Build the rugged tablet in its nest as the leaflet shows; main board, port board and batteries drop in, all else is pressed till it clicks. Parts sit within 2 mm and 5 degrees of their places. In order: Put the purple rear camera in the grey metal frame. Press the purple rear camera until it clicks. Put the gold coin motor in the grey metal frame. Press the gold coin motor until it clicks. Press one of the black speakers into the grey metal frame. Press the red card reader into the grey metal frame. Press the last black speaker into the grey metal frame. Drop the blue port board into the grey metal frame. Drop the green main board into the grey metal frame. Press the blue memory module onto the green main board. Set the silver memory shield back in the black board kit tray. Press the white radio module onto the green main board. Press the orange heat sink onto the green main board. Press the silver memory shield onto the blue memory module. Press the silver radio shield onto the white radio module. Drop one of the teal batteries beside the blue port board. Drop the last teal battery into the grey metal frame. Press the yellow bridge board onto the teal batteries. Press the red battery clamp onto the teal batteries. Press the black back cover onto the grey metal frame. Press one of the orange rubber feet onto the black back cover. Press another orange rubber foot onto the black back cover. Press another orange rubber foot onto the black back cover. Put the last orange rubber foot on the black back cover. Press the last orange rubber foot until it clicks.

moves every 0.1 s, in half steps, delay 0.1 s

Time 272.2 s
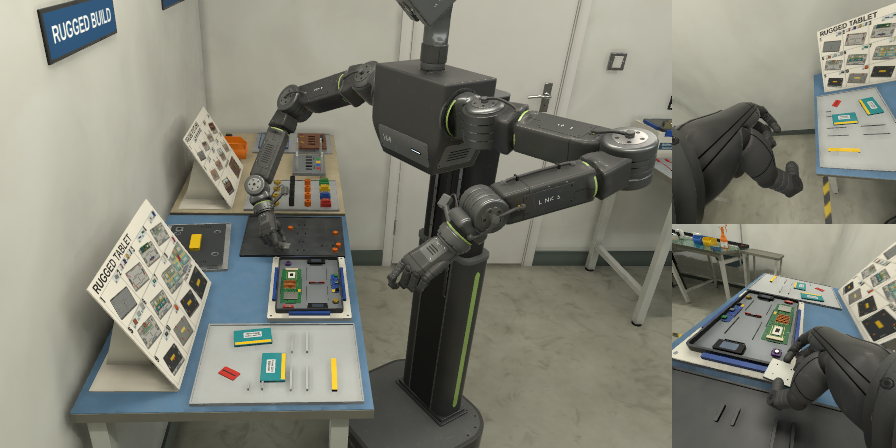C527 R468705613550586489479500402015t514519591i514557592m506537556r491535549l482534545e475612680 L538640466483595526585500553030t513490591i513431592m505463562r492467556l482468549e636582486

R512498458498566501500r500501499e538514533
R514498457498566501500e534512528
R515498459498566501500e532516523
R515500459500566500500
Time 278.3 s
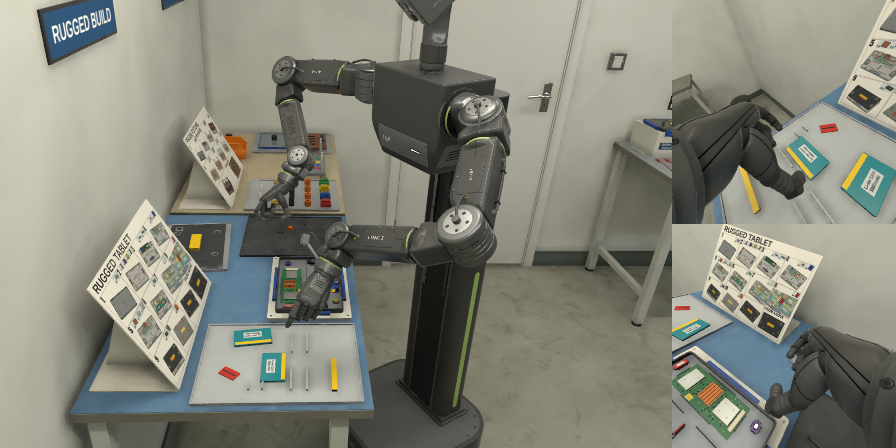C527 R461678601510589456403499475026t514513591i513566592m506537563r492534555l482533550e470591682 L481684500455589509520500598043t512498599i513423600m505463562r492467556l482468549e565621480

hold
hold
L491506508501496502500
L482514515501490502500
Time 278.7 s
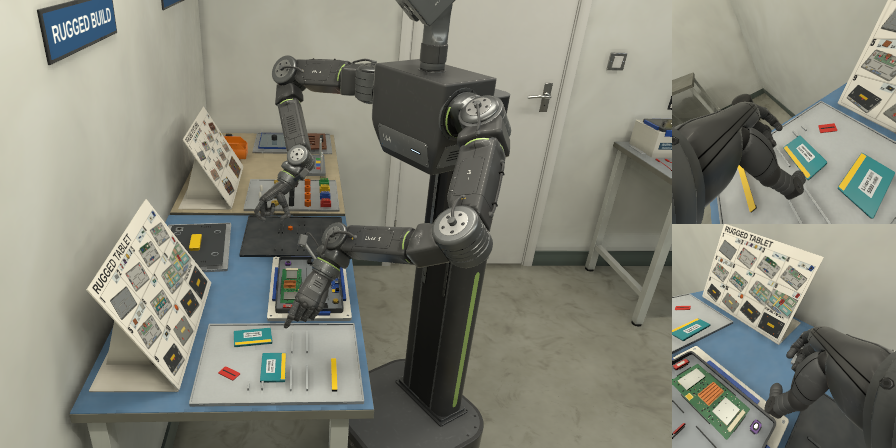C527 R461678601510589456403499475026t514513591i513566592m506537563r492534555l482533550e470591682 L481685500455589509520501598043t512498599i513423600m505463562r492467556l482468549e565621481

L468526527503484503500
L456536537501478504500
L438554550501470507500e417548578
L421568561501464507500e388540603
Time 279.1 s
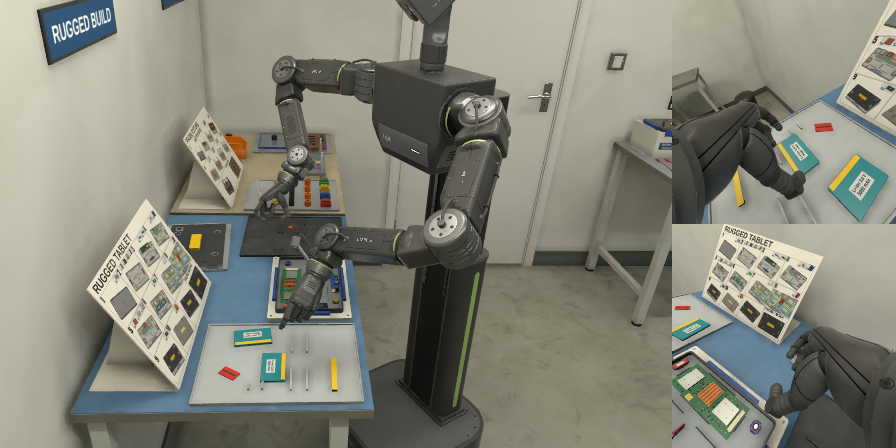C527 R461678601510589456403499475026t514513591i513566592m506537563r492534555l482533550e470591682 L475689504453588506512500599043t512498599i513423600m505463562r492467556l482468549e557627488

L409578572501458510500e372536631
L406578574501456510500e378536653
L422572563499462508500
L445564546500472506500
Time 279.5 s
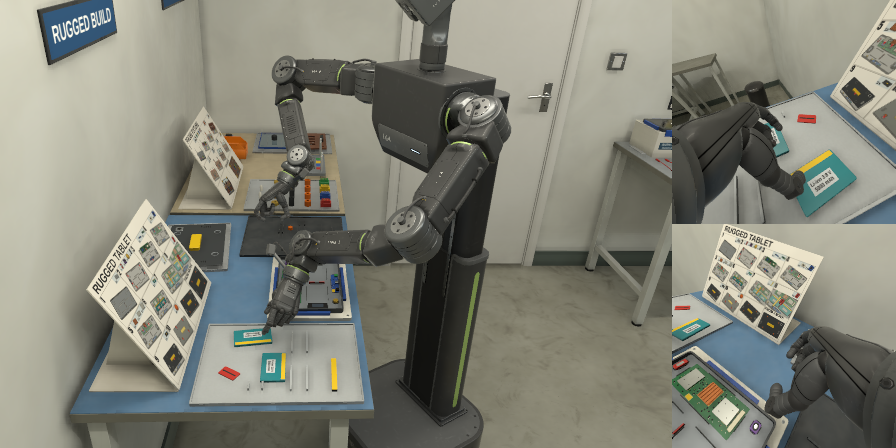C527 R461678601510589456403499475026t514513591i513566592m506537563r492534555l482533550e470591682 L461701514449586496491499600043t512498599i513423600m505463562r492467556l482468549e539633508

L472552526498484504500
L489546512
L500534503
L503526500
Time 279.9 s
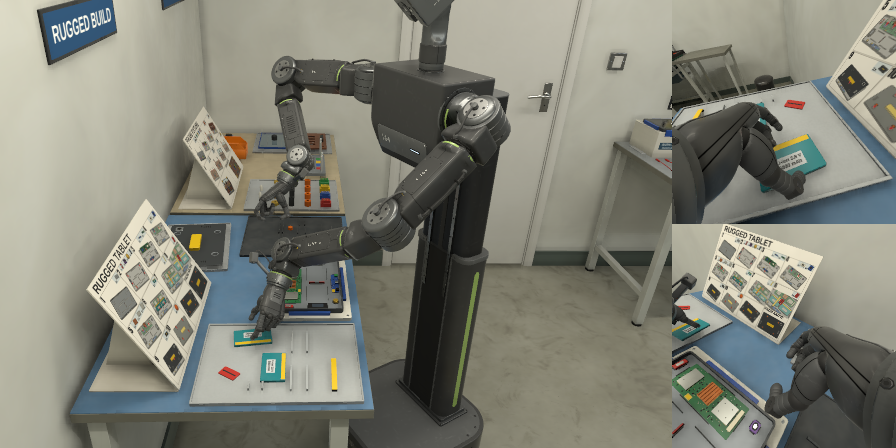C527 R461678601510589456403499475026t514513591i513566592m506537563r492534555l482533550e470591682 L456709518448585490481500598043t512498599i513423600m505463562r492467556l482468549e534636521

L503514500
hold
hold
L503500500
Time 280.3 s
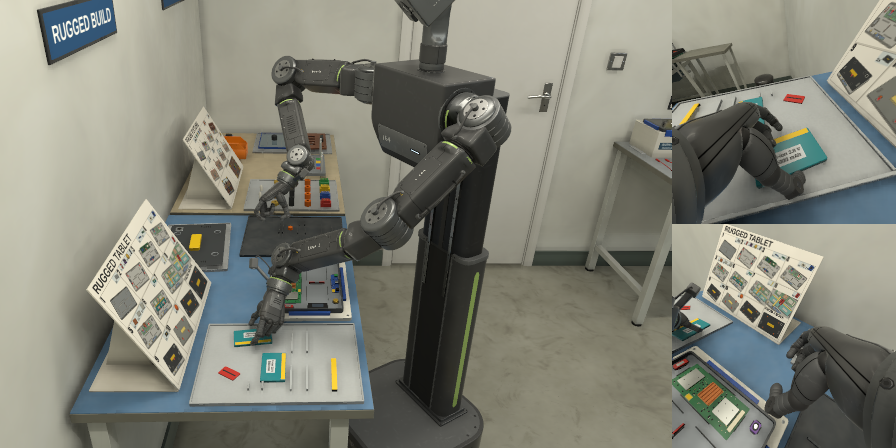C527 R461678601510589456403499475026t514513591i513566592m506537563r492534555l482533550e470591682 L455712518448585490481500598043t512498599i513423600m505463562r492467556l482468549e534637522

hold
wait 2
L506502500
L507504499t500498498i499503497
L507506499t500495494i499505494
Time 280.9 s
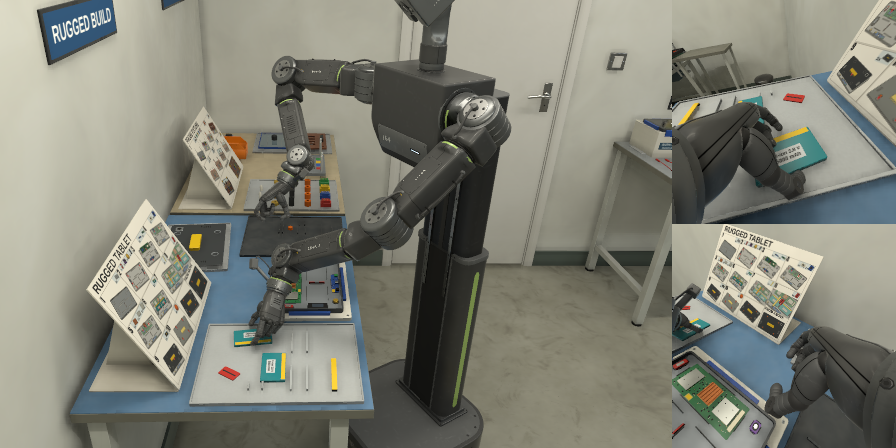C527 R461678601510589456403499475026t514513591i513566592m506537563r492534555l482533550e470591682 L456713518448585490481500598042t512498599i513424600m505463562r492467556l482468549e534637523

L504508499t500495494i500505494e504510515
L500510500t500496495i500504494e502510521
L497510500t500496496i500504496e501510526
L497506500t501495497i501504498
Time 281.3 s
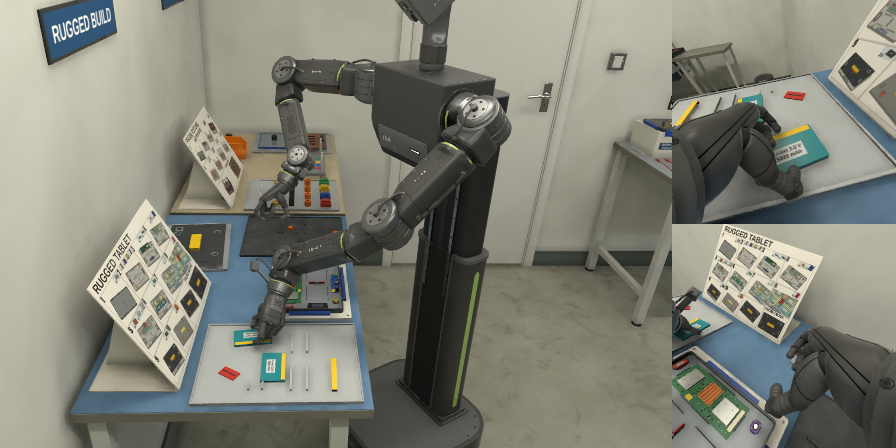C527 R461678601510589456403499475026t514513591i513566592m506537563r492534555l482533550e470591682 L456714518448585490481500598033t512492593i513430592m505463562r492467556l482468549e534638525

Lt501495498i501504499
Lt500499500i500505500
Lt500502500i500505500
Li500505500
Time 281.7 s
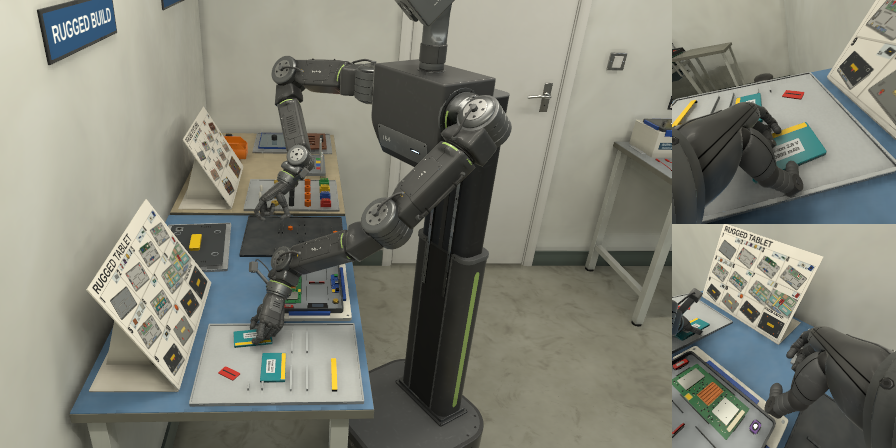C527 R461678601510589456403499475026t514513591i513566592m506537563r492534555l482533550e470591682 L455715518448585490481500598028t513490591i513435591m505463562r492467556l482468549e534639526

Li501505500
Li501505500
Li501505500
Lt500497500i499497501
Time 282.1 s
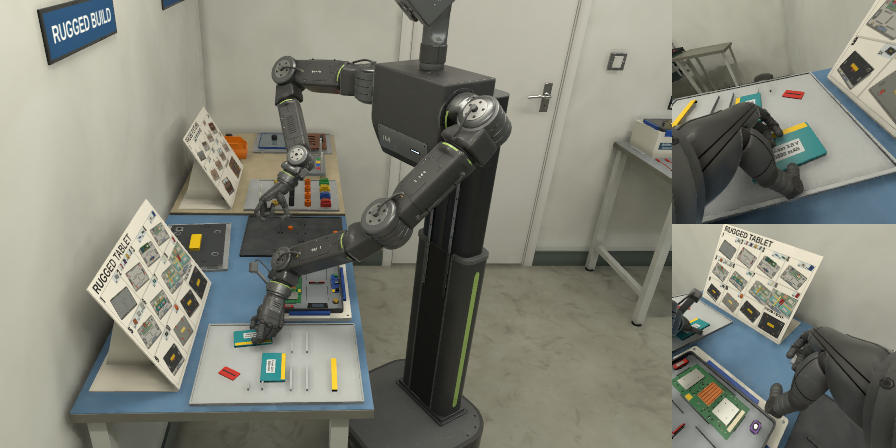C527 R461678601510589456403499475026t514513591i513566592m506537563r492534555l482533550e470591682 L455715518448585490481500598027t513491591i514441591m505463562r492467556l482468549e534639526

R501498502 Lt499502502i498486504
R500496503 Lt499507508i498481509
R500496503 Lt500508508i499480509
R500496503 Li499482507
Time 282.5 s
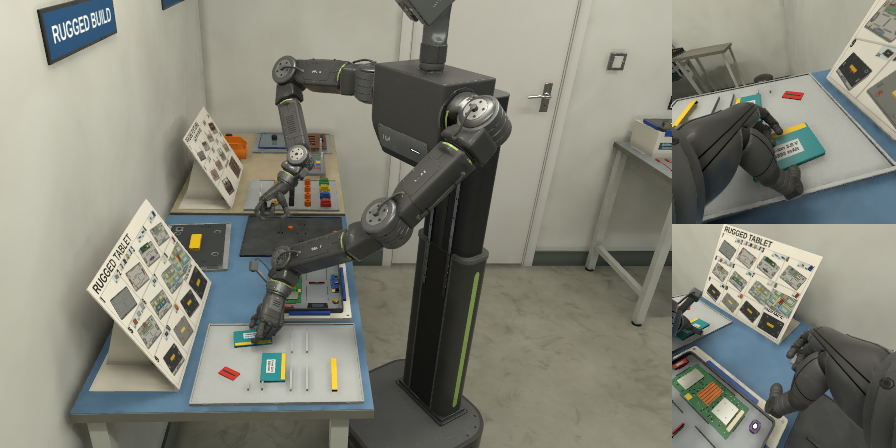C527 R461677601510589456403499475026t514513591i513566592m506537563r492534555l482533550e470590682 L455713519447584490481500598036t512496598i514432597m505463562r492467556l482468549e534638526

Li498482504
Li498483501
Li498485500
L500502497t499500500i499501499
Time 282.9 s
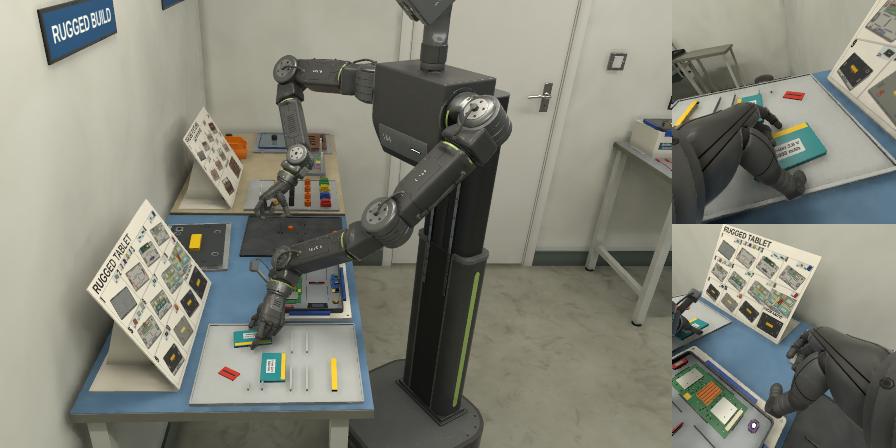C527 R461677601510589456403499475026t514513591i513566592m506537563r492534555l482533550e471590683 L455714518448585490481500598047t514499599i513415601m505463562r492467556l482468549e534639526

Li499505499
R503498500 Li498507499
Lt498499500i499507500
R503498497 Li499507500
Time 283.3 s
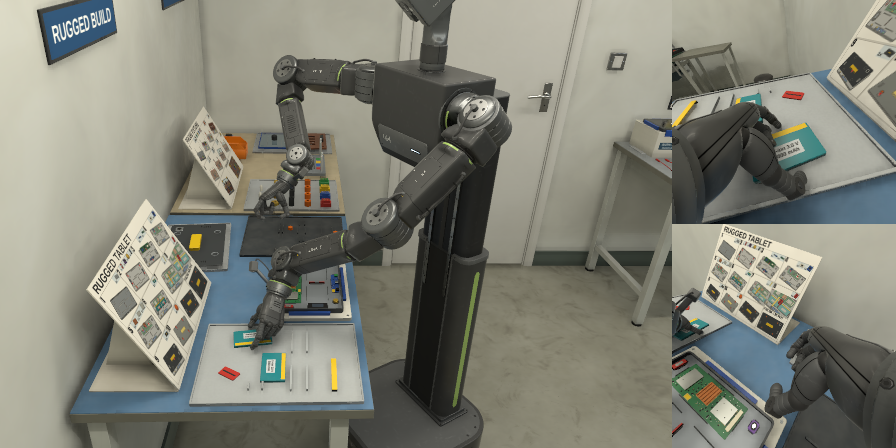C527 R461677601510589456403499475026t514513591i513566592m506537563r492534555l482533550e471590683 L455714518448585490481500598046t514499599i512419600m505463562r492467556l482468549e534639526

Lt497498500i499507500
hold
Lt497498500i500505500
hold
hold
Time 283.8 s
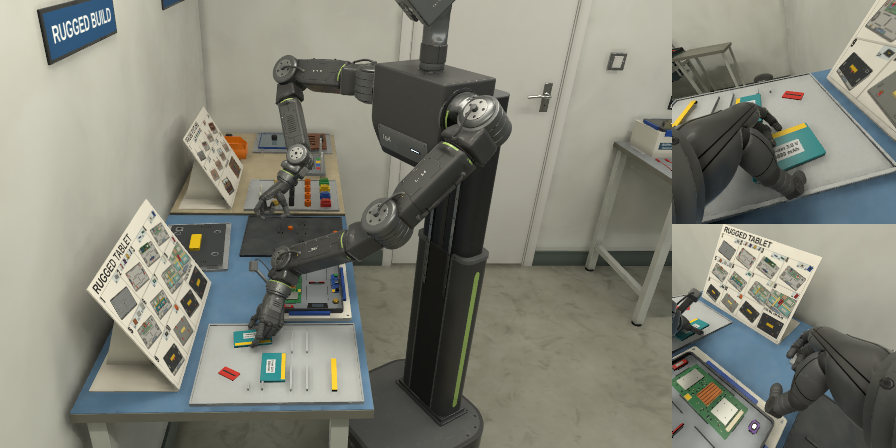C527 R461677601510589456403499475026t514513591i513566592m506537563r492534555l482533550e471590683 L455714518447585490481500598042t513499599i512424600m505463562r492467556l482468549e534639526

L506500498
L509500495499502498500i500502501
L509498495
L509496495t497499500i500501501
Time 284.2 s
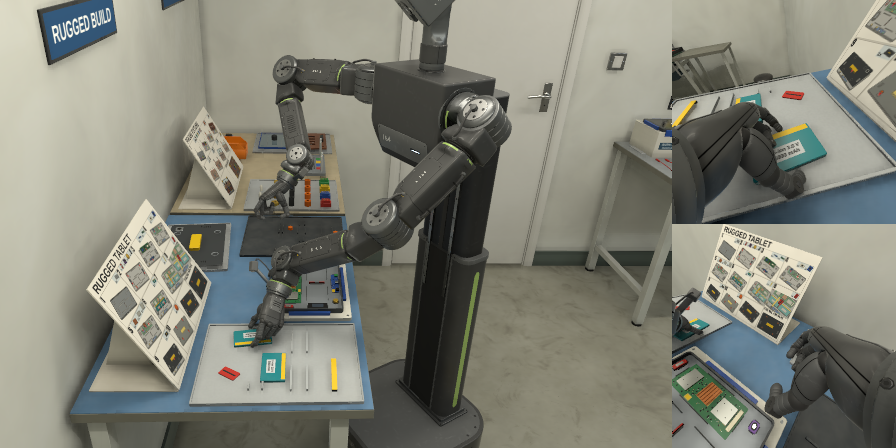C527 R461677601510589456403499475026t514513591i513566592m506537563r492534555l482533550e471590683 L455714518448585491482500598041t513498599i513426600m505463562r492467556l482468549e535639525

L507496496500500500500i499499500
hold
Li500498500
Lt499500500i501498500
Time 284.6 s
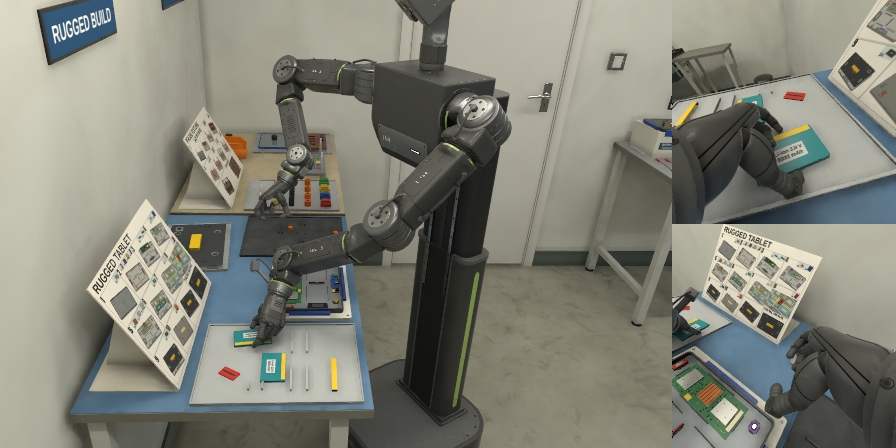C527 R461677601510589456403499475026t514513591i513566592m506537563r492534555l482533550e471590683 L456714518448585491482500598042t511498599i513424600m505463562r492467556l482468549e535639524

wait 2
L503502500t500501500
L503504500t501498498i500502497
L503508500t501495494i499504494
L500510500i500504494
L496510498t501496495i500504494
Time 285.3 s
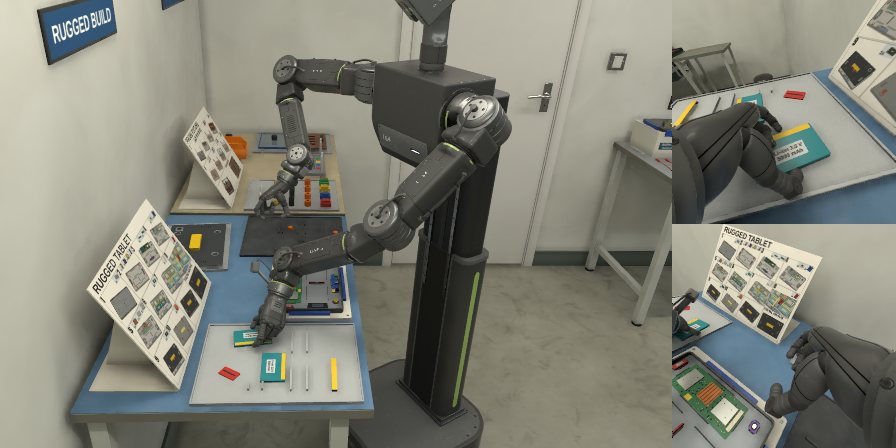C527 R461677601510589456403499475026t514513591i513566592m506537563r492534555l482533550e471590683 L456715518448585491482500598036t512494595i513427595m505463562r492467556l482468549e535639525

L496508498i500502499
L497506497t501495502i501507501m500500499r500500499
L499506498t500488502i501514500m500500497r500500498l501499498
Lt501482500i502519497r500500497
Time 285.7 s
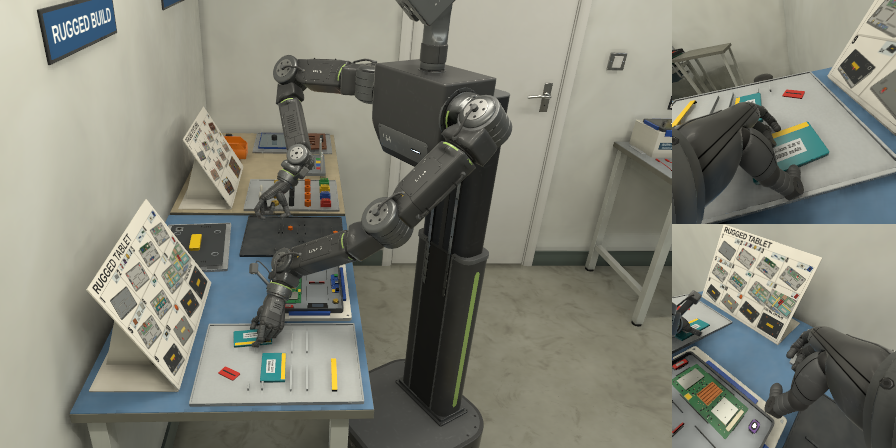C527 R461677601510589456403499475026t514513591i513566592m506537563r492534555l482533550e471590683 L456715518448585490482500598034t513492594i513429595m505463561r492467555l482468549e534639527

Lm500500497
Lt500482497i502518495m500500497r500500497l500500498
Lt500485498i502514497
Lt500490499i501510498m500500497r500500498l500500498
Lt499495501i500505500r500499498
Lt499497501i500503500m500500499r500499499l500499499
L502504499m500500501r500499500l500499501
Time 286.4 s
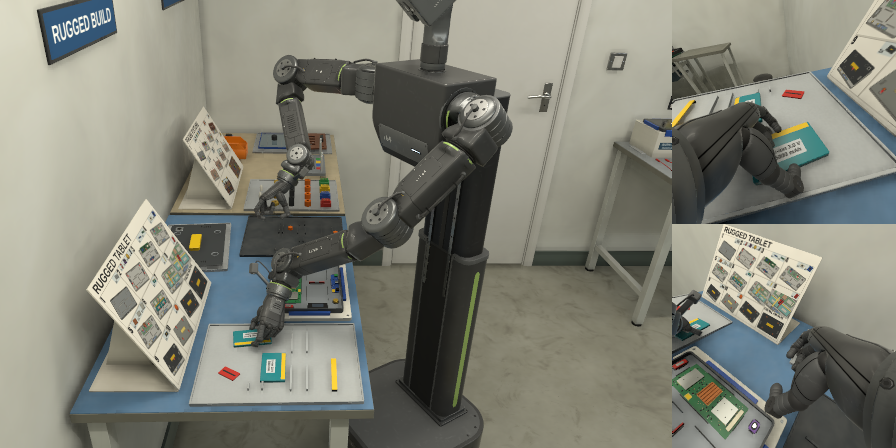C527 R461677601510589456403499475026t514513591i513566592m506537563r492534555l482533550e471590683 L455715518448585490482500598033t513492594i513429594m505463556r492466550l482467545e534639527

L502500499
L502494499m500500502r500500501l500500501
L502488499m500500502r500500501l500501501
L503474500500502500500
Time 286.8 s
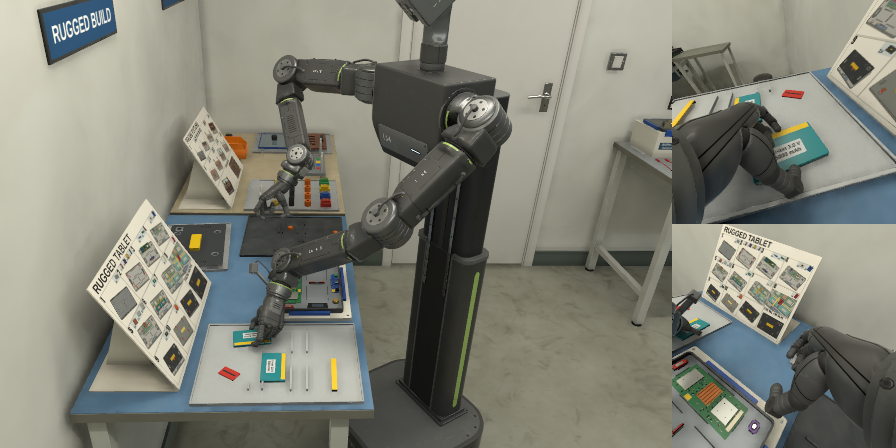C527 R461677601510589456403499475026t514513591i513566592m506537563r492534555l482533550e471590683 L455715518448585491482500598034t513493594i513430594m505463558r492466551l482466546e535639526

L507460502500504500500
L513450510500514500500i500503499
L521446522500524500500t501496499i500504499
L534452534500538500500t500495499i500505499
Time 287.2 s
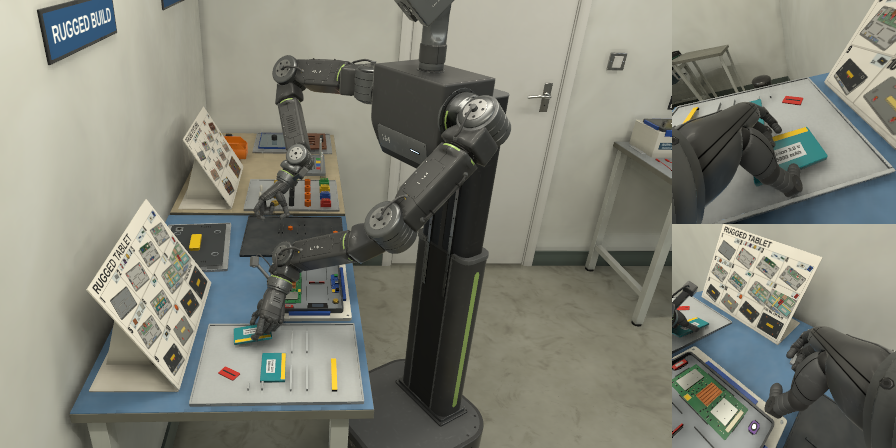C527 R461677601510589456403499475026t514513591i513566592m506537563r492534555l482533550e471590683 L456709519448585493487500599028t513489595i513433593m505463558r492466551l482467547e537638518

L542464543500550500500t500496499m500500499l501499499e544490421
L502500499500498500500t500504498i501503498m500500504r500500504l501500503
Lt500502497i501507499
Lt501501497l500501503
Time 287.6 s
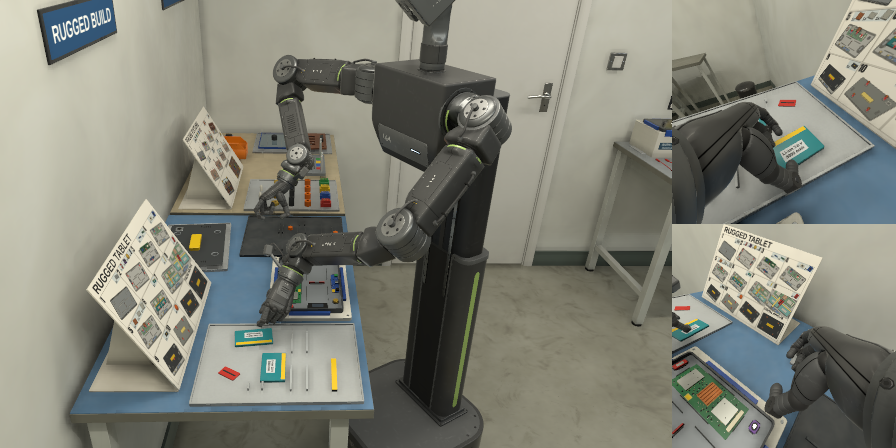C527 R461677601510589456403499475026t514513591i513566592m506537563r492534555l482533550e471590683 L458706521447585498496500600026t513489592i514438592m505464561r492466554l483467549e540638514

hold
Lt501497499i501505500
Lt501495500i501505500
Lt500495500i500505500
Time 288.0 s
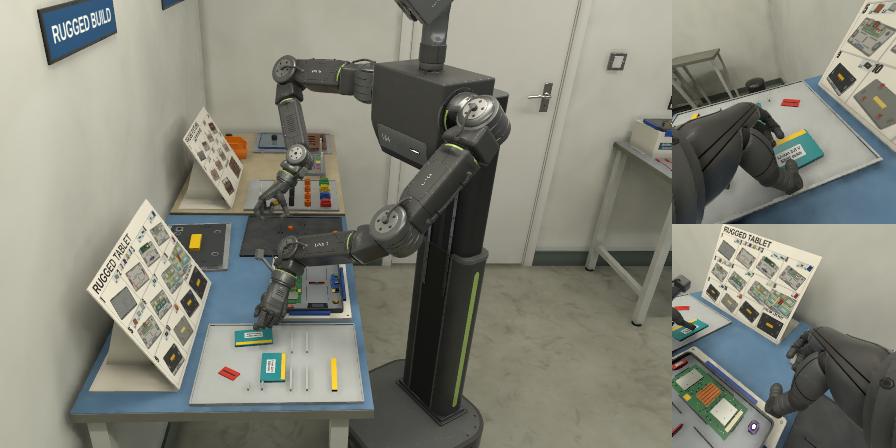C527 R461677601510589456403499475026t514513591i513566592m506537563r492534555l482533550e471590683 L457707520448585495491500600019t514486591i515445592m505463562r492466555l482467550e539638516

R501496502 Lt500495500i500505500
Lt500495500i500505500
R500498503498498501500 Lt501495500i501505500
Lt501495500i501505500
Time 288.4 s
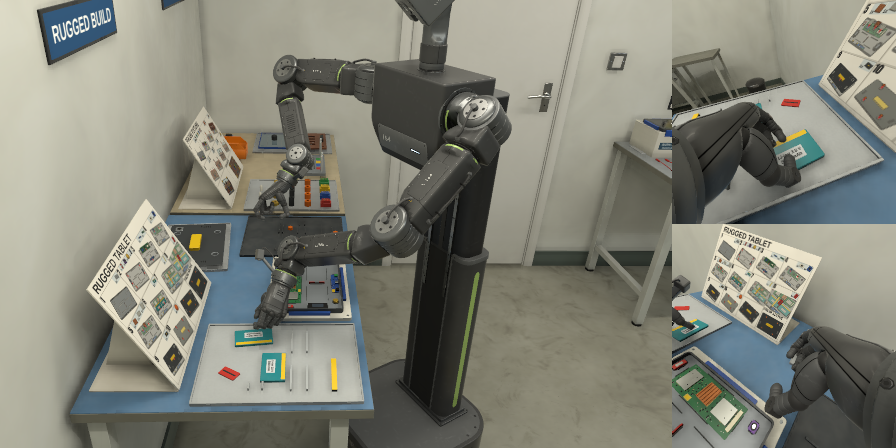C527 R461677602510589456403499475026t514513591i513566592m506537563r492534555l482533550e471590683 L457707520448585495491500600010t514480591i515451592m505463562r492466555l482467550e539638516

R503498500 Lt501495500i501505500
R504498499500500500500 Lt500495500i500505500
Lt500495499i500504499
Lt500496499
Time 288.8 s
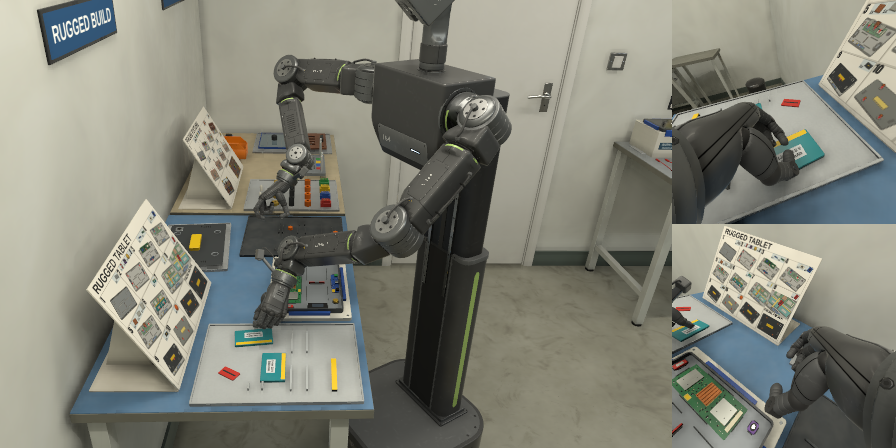C527 R461677602510589456403498474026t514513591i513566592m506537563r492534555l482533550e472590684 L457707520448585495491500600002t514474591i516456592m505463562r492466555l482467550e539638516

Lt500496500
L503500497t500502500i499489500
L504504492500496500500t499509500i498484500
L501510486500492500500t499515500i498480500
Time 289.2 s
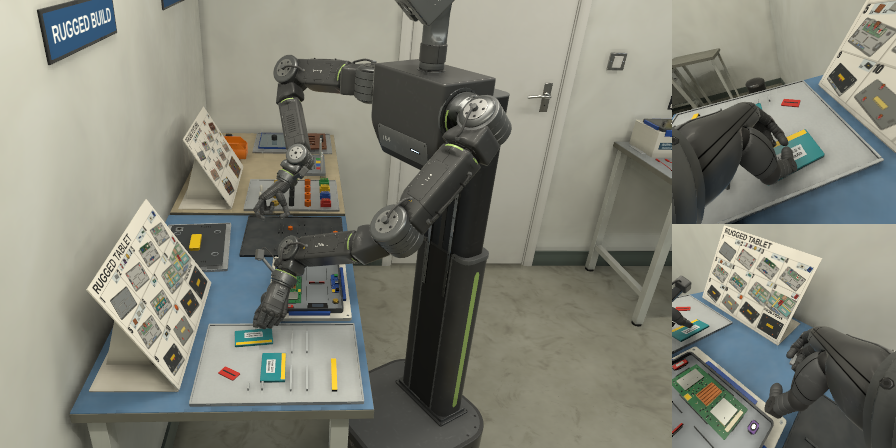C527 R461677602510589456403498475026t514513591i513566592m506537563r492534555l482533550e471590684 L457707520448585495491500600005t514474590i515449591m505463562r492466555l482467550e539638516

L500518482500490503500t498517501i498481501
L499524483500490503500t499516506i498481507
L501526489t499514508i499486508
L503522495500496500500
